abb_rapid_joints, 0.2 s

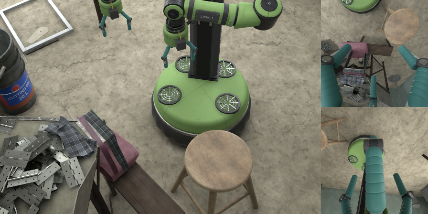R joints 2 91 -23 143 74 -77 55, 273 -310 874, 0 0 -100, 0 -100 0, 102. L joints 73 11 -80 98 74 -98 85, 412 -31 898, 0 0 -100, 0 100 0, 102. Torso joints 721. Camera 1305 186 1872, -56 -19 -81, -23 97 -7
T_ROB_R: MoveAbsJ [1.9,91.2,-22.8,143.5,73.6,-76.7,55.1], vmax, fine, tool0;
T_ROB_R: g_MoveTo 102.0;
T_ROB_L: MoveAbsJ [72.9,10.8,-80.5,98.1,74.1,-98.3,84.9], vmax, fine, tool0;
T_ROB_L: g_MoveTo 102.0;
Set_torso [721.3];

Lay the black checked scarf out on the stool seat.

T_ROB_R: MoveAbsJ [2.0,91.0,-22.7,143.4,73.7,-77.0,55.0], vmax, fine, tool0;
T_ROB_L: MoveAbsJ [73.0,10.7,-80.7,98.2,73.7,-98.1,84.6], vmax, fine, tool0;
